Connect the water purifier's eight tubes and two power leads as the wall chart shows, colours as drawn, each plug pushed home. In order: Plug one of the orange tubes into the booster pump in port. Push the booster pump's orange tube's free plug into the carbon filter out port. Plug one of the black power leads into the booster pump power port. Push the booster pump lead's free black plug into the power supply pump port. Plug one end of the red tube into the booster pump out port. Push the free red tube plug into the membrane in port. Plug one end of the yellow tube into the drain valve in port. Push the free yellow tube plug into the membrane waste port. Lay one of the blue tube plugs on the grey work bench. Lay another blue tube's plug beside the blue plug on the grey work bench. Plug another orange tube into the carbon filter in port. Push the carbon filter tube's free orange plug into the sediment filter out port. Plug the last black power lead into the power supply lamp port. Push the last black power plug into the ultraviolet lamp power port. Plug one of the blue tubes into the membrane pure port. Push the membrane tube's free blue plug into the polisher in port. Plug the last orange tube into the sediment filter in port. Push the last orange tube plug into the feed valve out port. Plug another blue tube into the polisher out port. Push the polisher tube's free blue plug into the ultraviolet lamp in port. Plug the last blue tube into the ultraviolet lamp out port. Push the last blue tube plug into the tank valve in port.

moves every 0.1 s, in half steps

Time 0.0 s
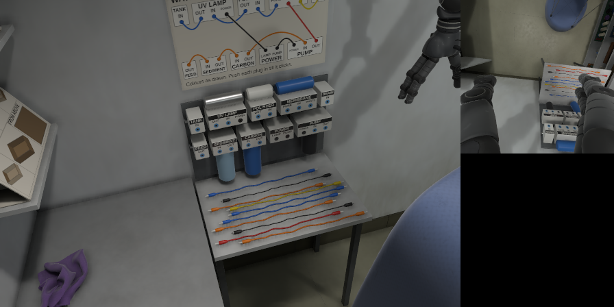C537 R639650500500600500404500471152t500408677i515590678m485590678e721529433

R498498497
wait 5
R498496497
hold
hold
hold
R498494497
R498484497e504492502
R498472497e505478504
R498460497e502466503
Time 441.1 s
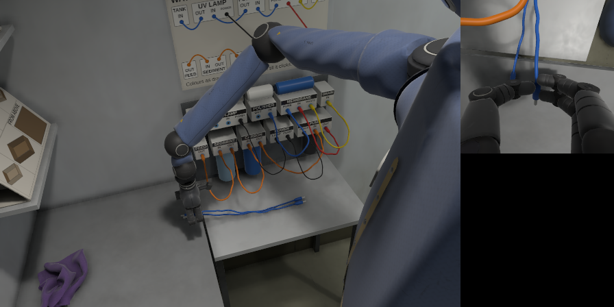C537 R443764498497599511525511404003t500485658i515508661m485513660e525610523

R537392453500506496500i500486492m500488494e522442520
R538392451500506496500e519442516
R541396449499506494500t500514492
R541396449499506494500
R539392452499506494500
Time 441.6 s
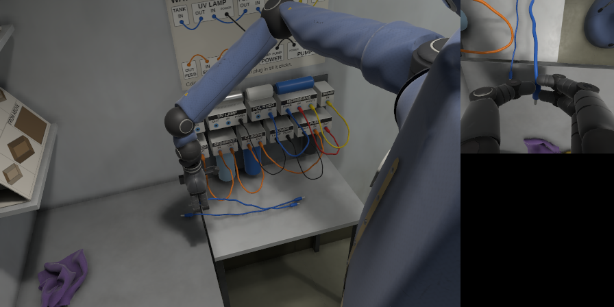C537 R454735486499599511520511403002t500486658i515508661m485513660e532595528

R533388458499508494500
R530384465501512494500e509434504
R530384479501514494500
R525386499500518496500
R522396517500522496500
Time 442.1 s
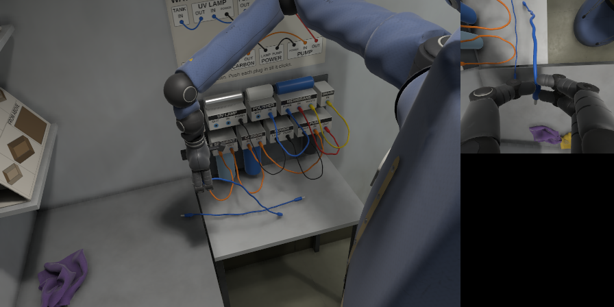C537 R462705479502599511509510401002t500486658i515508661m485513660e539579531

R519410531500524496500e536456508
R517424539500524496500e534452505
R516438544501524497500e531438500
R518452548502526499500e528434496
R526470550503528498500t500512493i500488493m500490495e538456505
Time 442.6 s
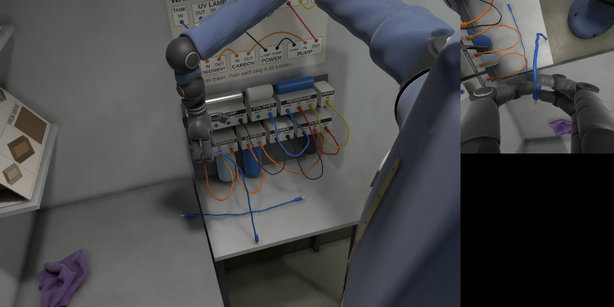C537 R467686491505599510486510402002t500486658i515507661m485513660e549563532

R535490556502532499500t500510495i500489494m500491496e544490510
R537510564503538501500
R541522569504542500500
R547526575506548501500t500512493i500488493m500490495
R550526580507554503500t500514492i500487492m500489494e567530520
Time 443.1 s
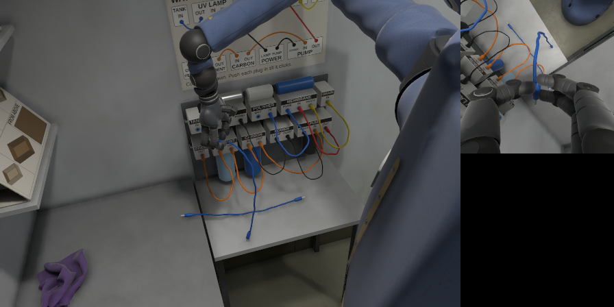C537 R478690510509599510450513414002t500486658i515508661m485513660e564566537

R561526582507558503500t500515491i500486491m500488493e569526516
R567528585506556501500e573530516
R571528588506550501500e577530513
R574528586507544500500
R579528581507538500500
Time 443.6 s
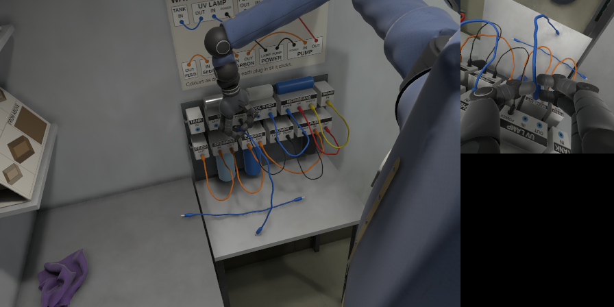C537 R496698534512599509415515449001t500486658i515507661m485513660e585573541

R581526577506534501500
R579524571506530501500t500513492i500487492m500489494
R567522566504524500500
R544520562504516500500t500512493i500488493m500490495
R522516557504510500500t500511494i500489494m500491496
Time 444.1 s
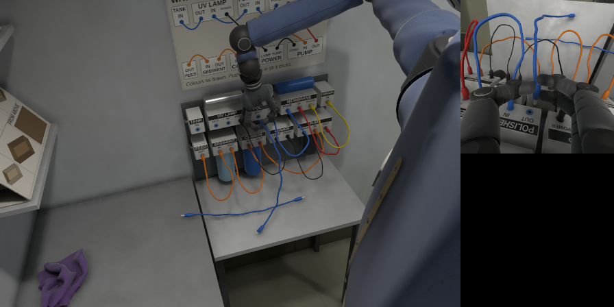C537 R514706555513599509405515473001t500486658i515507661m485513660e602581541

R504510545t500512493i500488493m500490495
R497502530t500514492i500487492m500489494
R498498513
R500496500t500511494i500489493m500491495
hold
